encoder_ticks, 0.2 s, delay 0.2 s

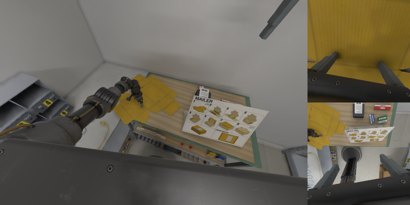R joints 160 26 -134 98 -83 58 140, 435 -298 676, 0 0 -100, 0 -100 0, 110. L joints 52 5 -29 21 -51 -57 15, 623 207 24, 1 -1 -100, 72 69 0, 110. Torso joints 906. Base. Head 7 56. Camera 117 6 790, 56 7 -83, 12 -99 0
3869,2340,519,3161,1100,2706,3640,110,2635,2100,1723,2286,1469,1402,2224,110,906,0,0,2048,2126,2686

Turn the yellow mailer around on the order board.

3866,2333,517,3152,1099,2709,3636,110,2617,2117,1694,2305,1451,1419,2177,110,905,0,0,2048,2125,2684
